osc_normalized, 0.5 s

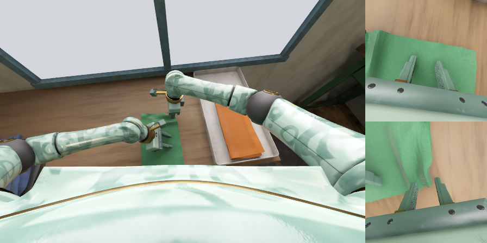R 441 52 824, -2 14 -99, 99 12 0, 36. L 302 63 797, 7 -57 -82, -99 -12 0, 40. Base. Head 0 64. Camera 110 0 1405, 44 0 -90, 0 -100 0

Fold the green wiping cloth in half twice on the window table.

[0.003, -0.002, -0.077, -0.002, 0.003, 0.001, 0.29, 0.000, 0.000, 0.000, 0.000, 0.000, 0.000, 0.27, 0.000, 0.000, 0.000, 0.000, 0.000]
